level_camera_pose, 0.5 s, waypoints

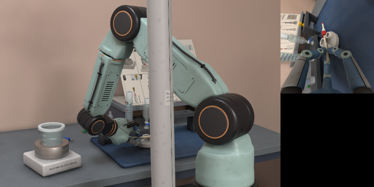R -1 472 1410, 58 44 69, -28 90 -33, 3, tips 0 -11 146, 7 5 146, -8 4 146. Base. Camera 1403, 1 21 98, 100 -3 0
R500618603558544569472590467003t500500500i500500500m500500500 B500500500

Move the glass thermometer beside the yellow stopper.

R500616603556549567467587464000t500506497i493494495m507497496
